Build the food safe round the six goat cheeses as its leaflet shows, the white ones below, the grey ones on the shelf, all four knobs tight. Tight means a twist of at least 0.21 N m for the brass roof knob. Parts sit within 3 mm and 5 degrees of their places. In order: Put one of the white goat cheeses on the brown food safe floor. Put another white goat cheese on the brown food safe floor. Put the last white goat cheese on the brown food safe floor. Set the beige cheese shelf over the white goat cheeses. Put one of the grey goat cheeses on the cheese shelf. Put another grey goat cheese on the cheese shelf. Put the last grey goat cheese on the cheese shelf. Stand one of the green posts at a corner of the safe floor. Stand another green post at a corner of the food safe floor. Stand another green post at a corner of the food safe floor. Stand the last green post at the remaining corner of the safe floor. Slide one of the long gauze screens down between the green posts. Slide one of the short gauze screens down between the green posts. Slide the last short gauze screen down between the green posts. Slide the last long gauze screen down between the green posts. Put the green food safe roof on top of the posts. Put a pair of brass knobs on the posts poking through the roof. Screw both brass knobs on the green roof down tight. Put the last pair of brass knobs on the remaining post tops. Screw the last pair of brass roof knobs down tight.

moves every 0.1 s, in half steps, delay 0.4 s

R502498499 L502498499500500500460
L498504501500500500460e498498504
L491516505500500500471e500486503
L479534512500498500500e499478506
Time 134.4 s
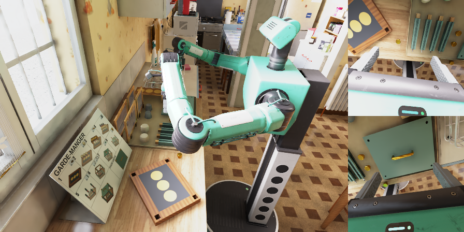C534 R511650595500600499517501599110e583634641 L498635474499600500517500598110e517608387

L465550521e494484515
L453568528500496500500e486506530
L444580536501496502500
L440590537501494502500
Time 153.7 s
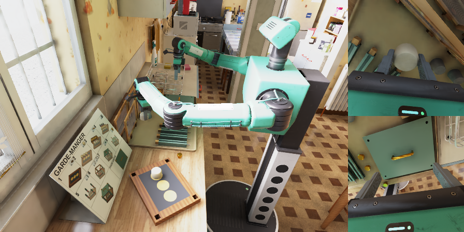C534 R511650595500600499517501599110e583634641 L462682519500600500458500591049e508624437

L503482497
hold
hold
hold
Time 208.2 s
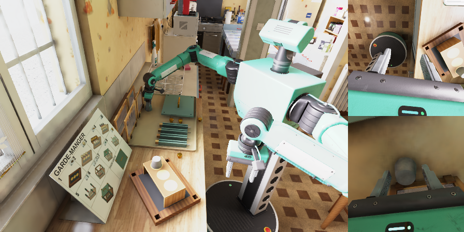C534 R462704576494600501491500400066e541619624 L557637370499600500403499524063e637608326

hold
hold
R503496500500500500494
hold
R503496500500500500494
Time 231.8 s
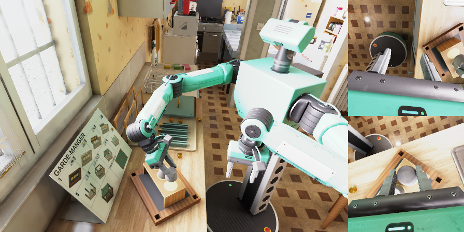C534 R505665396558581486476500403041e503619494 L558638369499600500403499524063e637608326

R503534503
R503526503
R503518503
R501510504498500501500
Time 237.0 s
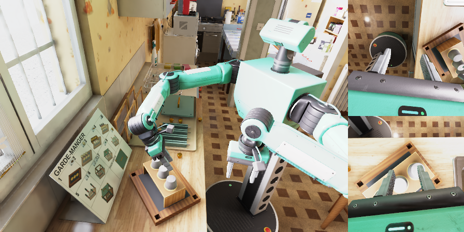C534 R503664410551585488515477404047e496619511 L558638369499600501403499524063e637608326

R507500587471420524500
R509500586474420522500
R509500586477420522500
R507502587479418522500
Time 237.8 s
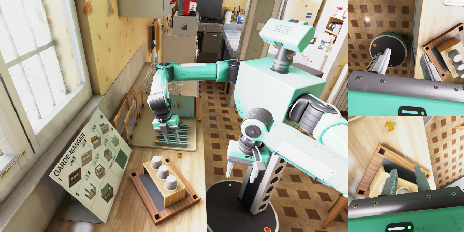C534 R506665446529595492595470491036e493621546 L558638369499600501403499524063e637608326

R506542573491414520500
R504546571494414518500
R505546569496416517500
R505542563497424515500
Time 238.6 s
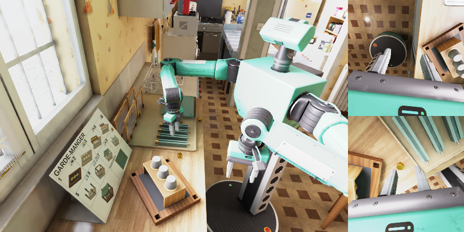C534 R508677475508600499546498589036e498624570 L558638369499600500403499524063e637607326

hold
hold
hold
hold
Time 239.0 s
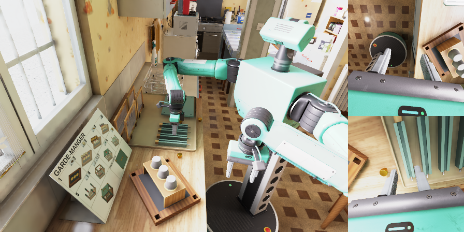C534 R508684484501600500511500599036e501626577 L558638369499600500403499524063e637607326

hold
R502498499
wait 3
R493506504500500500503e499496498
R484516506
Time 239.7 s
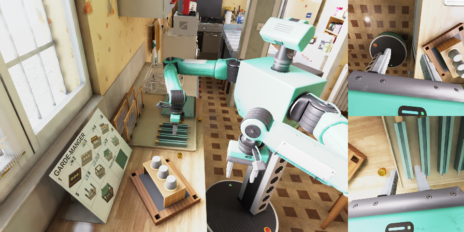C534 R508684484500600500509500600036e501626577 L558638369499600500403499524063e637607326

R475530508
R474542506498500501496
R481550505
R491552505
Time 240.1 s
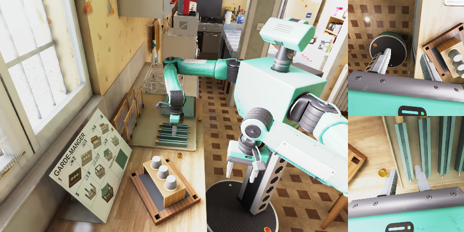C534 R506686484501600500509500600039e501625578 L558638369499600500403499524063e637607326

R498552504
R501548502
R501540502
R501532502
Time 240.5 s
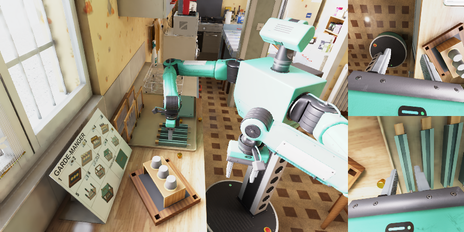C534 R502696485500600500509500600035e502630578 L558638369499600500403499524063e637607326

R503522500
R503512500
R501504502
hold
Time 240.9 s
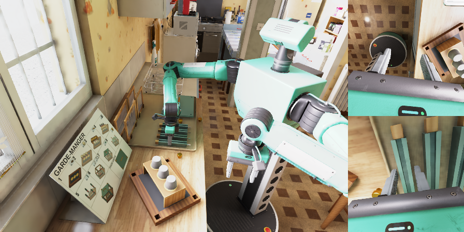C534 R502705485500600500509500600035e503634578 L558638369499600500403499524063e637607326

hold
hold
R503498500500500500465
hold
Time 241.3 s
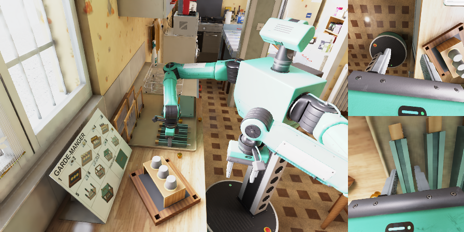C534 R502707485500600500509500600035e503635577 L558638369499600500403499524063e637607326

hold
hold
R501494502
R501486502
R500470500
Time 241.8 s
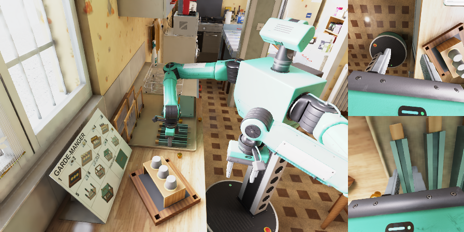C534 R502707485500600500509500600026e503635577 L558638369499600500403499524063e637607326

R500450500501502502500
R500434500
R503424500e493462501
R503428500
R501444502
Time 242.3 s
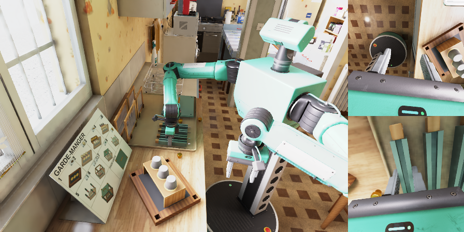C534 R502703485500600500509500600026e502632578 L558638369499600500403499524063e637607326

R501468502
R501486502
hold
hold
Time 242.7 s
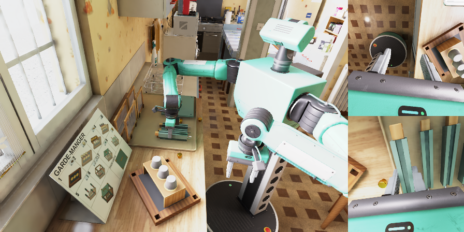C534 R502690485499600500510500600026e502627578 L558638369499600500403499524063e637608326

R504496492493504495500 L495498512500496500495
R506494482487508490500 L483496527500490500500
R509490467479514481500 L468494547500480500495
R513488450472520472500 L454494564500474500500
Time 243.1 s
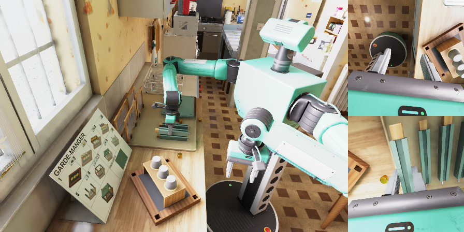C534 R502686485500600501510500600026e501625578 L558638369499600500403499524063e637608326

R516484435464526465500 L441492582499468498495e404476522
R518480428459528459500 L434490593497462500500e392472532
R519476425459530453500 L431490598498458501500
R520474424459528451500 L431490598501458502500
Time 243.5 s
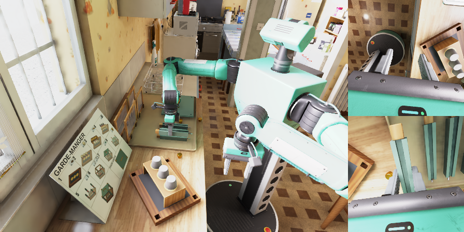C534 R503685481507599492516507599026e502626579 L554637374499600501401499517055e631607326

R521474421461526446500 L432490597501460502500
R519472422463524445500 L434492596500460500500
R519470425464522444500 L431492596500460500500
R517470426466520443500 L432490594500460503500
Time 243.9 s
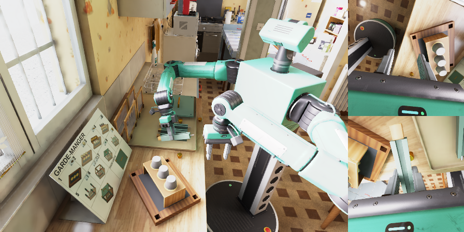C534 R507680464533585459543525587026e504635579 L538635395500600499401500486050e603601336

R517470426468516439500e514574457 L439490586500464503500e425476569
R516468428469512440500 L450492572500470503500
R515470436473508445500 L465494549501478502500
R512476446478506454500 L479496531501486502500
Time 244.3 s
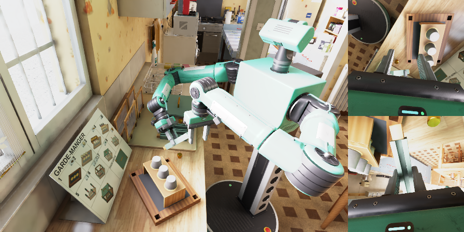C534 R510675450550558436564525573026e505644576 L525634413501600500408500462050e587598346

R511482460482504466500 L491496515500492500500
R507486474488504479500
R505492488494502489500
R505496496
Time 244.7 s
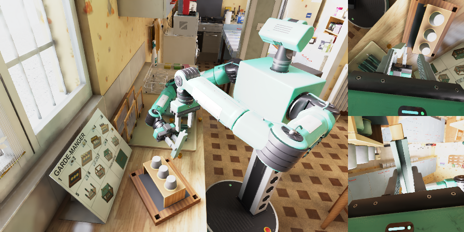C534 R512668434561514422578507562026e509663565 L513633430500600500419500441050e573594360

hold
hold
hold
hold
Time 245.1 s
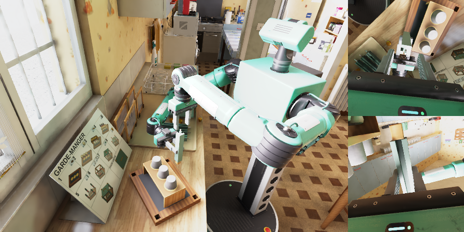C534 R513666429561500420580500561026e512668562 L512633431500600499421500439050e572593361

R504498499
L502498499
R504498499
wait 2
L503504503
L501512504500502503500
L501528504
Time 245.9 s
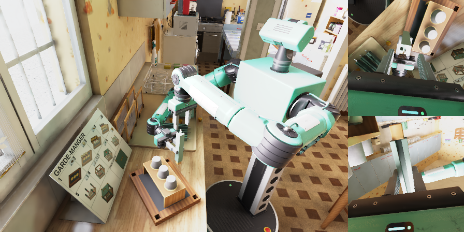C534 R513666429561499421579500561026e512668561 L512633431500600499421500439050e572593361

L500540503
L501550504501500502500
L503554503
L503554500
L503550500
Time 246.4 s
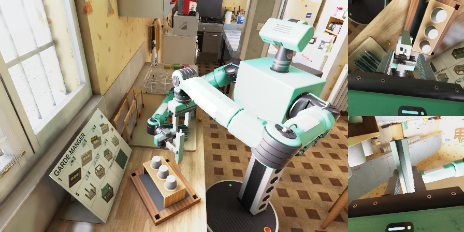C534 R513666429561499421579500561026e512668561 L512636431499600499420499440050e572595361

L503546500
L503536500
L504524499
L504514499
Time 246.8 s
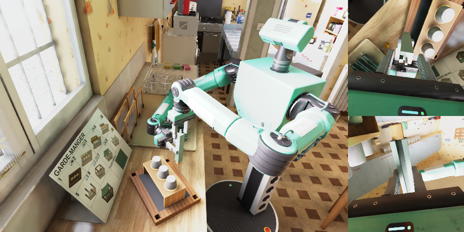C534 R513666429561499421579500561026e512668561 L511648432498600500420498440050e571602360

hold
hold
L503498500500500500460
L503498500500500500460
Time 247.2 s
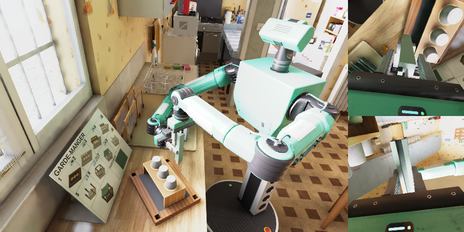C534 R513666429561499421579500561026e512668561 L511655432498600500420499440050e571605359

L502500499500500500460
L503500500500500500474
L503498500
L503498500
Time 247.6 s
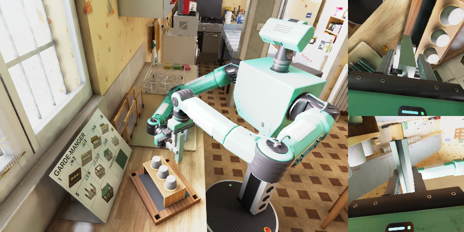C534 R513666429561499421579500561026e512668561 L512656432498600500420499440033e571606359

hold
hold
R504498499500500500519
hold
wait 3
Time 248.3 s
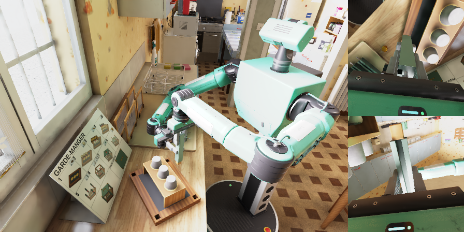C534 R513666429561499421579500561026e512668561 L511656432499600500420499440026e571606359

hold
R500498503
R495498509
R487498521
R477498535
R468496549504500502500
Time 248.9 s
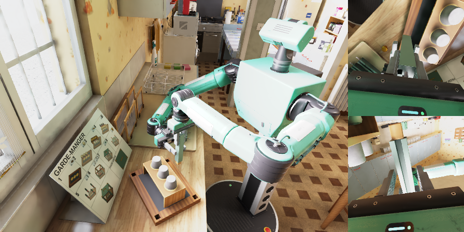C534 R513666429561499421579500561045e512668561 L511656432499600500420499440026e571606359

R464494560509500505500
R467486571520500512500e486442553 L501494507
R474478576530500517500e480418561 L496490517
R481472578540500524500 L488482533
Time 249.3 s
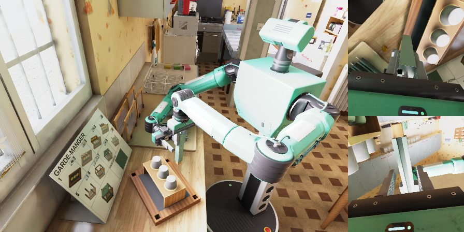C534 R509666435561500421579500561045e512667564 L511656432499600500420499440026e571606359

R488468577548502527500 L478476552500502500500
R491462580554504531500 L460470559498512501500
R492464582552504532500 L442472553500524500500
R491462580552504532500 L424478534501540502500
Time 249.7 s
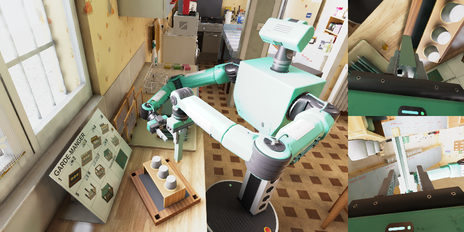C534 R503663450560519422580497560045e510656576 L510655434499600500420499440026e570605361

R489462579554504531500 L408486511501558502500
R488458580552504532500 L396494493501572502500
R489458581552504532500 L392498485501580502500
R489456587554506534500 L394504478501586502500
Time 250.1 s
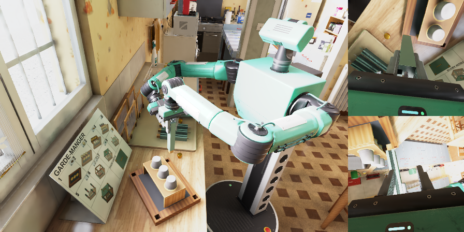C534 R500655469547563438583493555045e508630590 L498649446499600499411499454026e560603376

R489454587552506535500 L406510471500588503500
R488456580548506533500e500450500 L424524458500588503500
R492460569543506530500 L447540442500588503500
R496466552535504523500 L467550431500580503500
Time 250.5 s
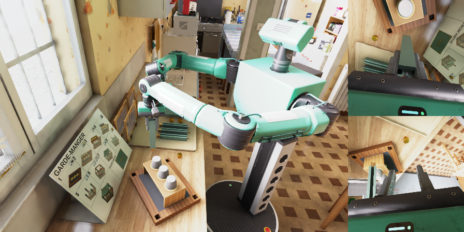C534 R497648485529588462587493550045e509620593 L478649445500600501400500501026e554603387

R498476535525502515500 L486554429500572500500
R500486518515500509500 L497546443500556500500
L500532459500540500500
L502516477498522501500
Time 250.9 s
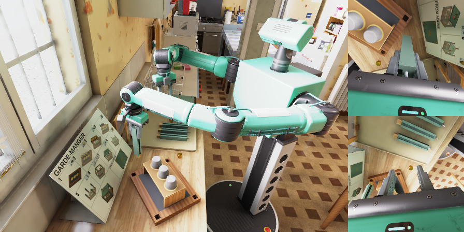C534 R494639503504600494590499543045e510608594 L462657434500600501425499566026e549608399

L505504491
L506500498500502500500
L504498499
hold
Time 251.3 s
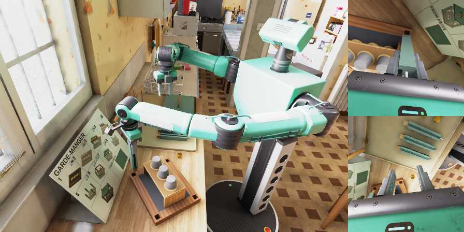C534 R493638505500600501591500542045e510607594 L460664425501600501448500586026e550612397

hold
hold
hold
L506496498
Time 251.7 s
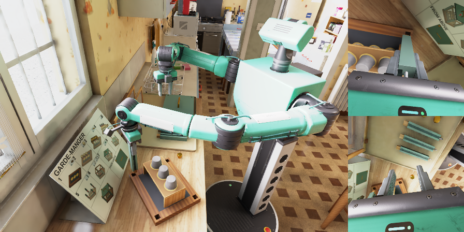C534 R493638505500600501590500543045e509607594 L461665425501600501449500586026e550612397

hold
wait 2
L503502500
L500506503
L498514504
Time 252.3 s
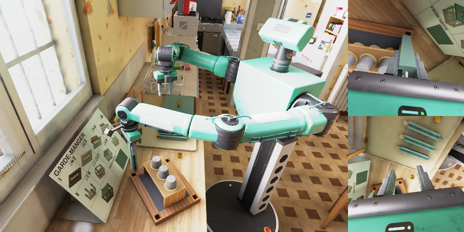C534 R493638505500600500590500543045e509607593 L461664425501600501449500586026e550612396

L497520503500498503500
L500524503
L503526500
L504526499
L504524499
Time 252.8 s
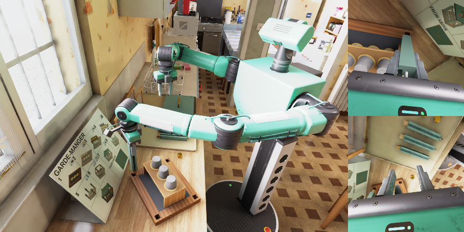C534 R493638505500600500590500543045e509607593 L460667426501600500449500586026e550614398

L504520499
L504512499
L504504499
hold
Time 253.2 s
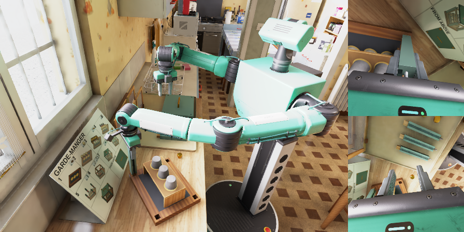C534 R493638505500600500590500543045e509607593 L459672426500600500448500586026e550616398

hold
hold
L504500499500500500514
hold
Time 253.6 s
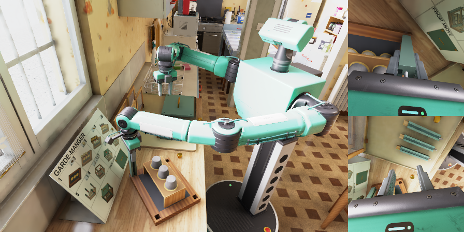C534 R493638505500600500590500543045e509607593 L459675426500600500448500586026e549618399

hold
hold
L504492499
L504482499
L504466499
